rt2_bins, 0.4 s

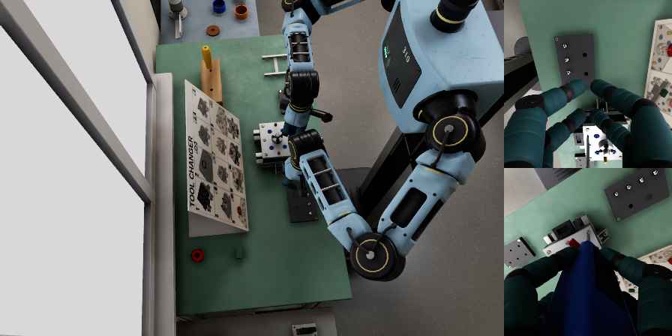R 332 -2 1074, 1 -2 -100, 44 90 -1, 18, tips 20 -16 129, 19 18 130, -19 17 130, -19 -17 130. L 340 147 1034, 0 0 -100, 100 -7 0, 3, tips 19 10 131, 19 -10 131, -19 -9 131, -19 10 131. Base. Camera 482 577 2106, -1 -41 -91, -100 8 -2

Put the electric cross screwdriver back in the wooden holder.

0 127 128 125 128 128 128 248 128 128 128 128 128 128 128 128 128 128 128 128 128 128 128 128 128 128 247 128 128 128 128 128 128 128 128 128 128 128 128 128 128 128
